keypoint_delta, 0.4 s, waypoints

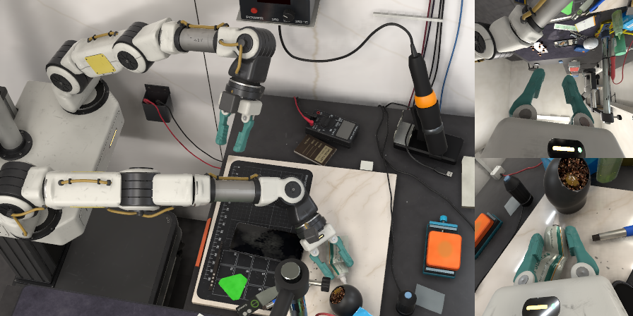R 95 1463 731, 51 49 -70, -84 14 -52, 34. L -111 1172 866, -30 71 -64, 79 -19 -58, 29. Camera 1493, -7 82 57, 100 8 0

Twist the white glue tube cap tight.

R500499500513498509488502493
